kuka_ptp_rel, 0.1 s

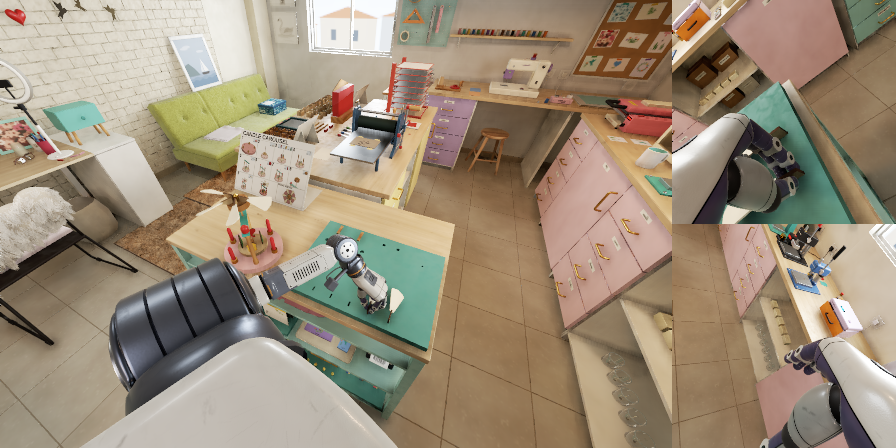R joints 102 40 -82 118 -112 102 -90, 514 -137 422, 0 0 -100, 96 -29 0, 96, tips 15 -12 123, 21 106 124, 4 106 125, -13 107 122, -28 104 102. L joints -3 37 -2 99 70 -75 -61, 421 294 40, -2 -2 -100, -42 91 -1, 0, tips 15 -38 124, 24 -53 126, 7 -53 125, -10 -40 64, -21 -39 58. Torso joints 823. Head 51 42. Camera 103 65 721, 47 58 -67, 77 -63 0

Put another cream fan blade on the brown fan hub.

L: PTP_REL {A1 0.07, A2 0.79, A3 0.57, A4 1.18, A5 0.67, A6 -0.82, A7 1.04}
L: SET_ring({ring_x 0.0, ring_y 0.0, ring_z -1.9})
L: SET_little({little_x 0.6, little_y 0.0, little_z -1.3})
